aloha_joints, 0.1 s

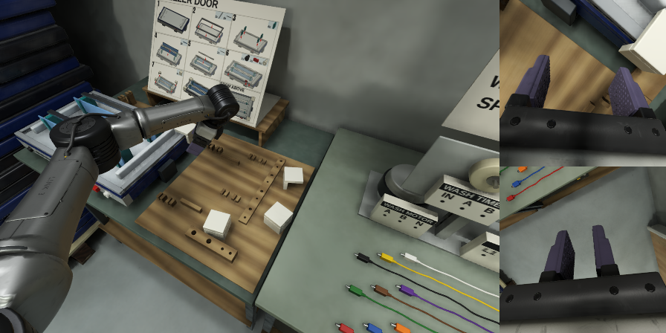R joints 122 78 -74 141 111 -104 66, 303 -321 383, 39 0 -92, -1 -100 0, 25. L joints 76 60 -81 75 -116 113 -37, 507 565 115, -37 42 -83, 75 66 0, 72. Torso joints 304. Base. Head 44 48. Camera 217 54 624, 48 46 -74, 69 -72 0
[1.326, 1.048, -1.406, 1.306, -2.023, 1.975, -0.653, 0.77, 2.129, 1.356, -1.288, 2.455, 1.935, -1.818, 1.153, 0.27, 0.304, 0.000, 0.000, 0.000, 0.761, 0.840]

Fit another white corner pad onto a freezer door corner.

[1.374, 1.080, -1.478, 1.381, -1.850, 1.952, -0.421, 0.77, 2.129, 1.355, -1.288, 2.453, 1.936, -1.819, 1.153, 0.27, 0.304, 0.000, 0.000, 0.000, 0.759, 0.840]
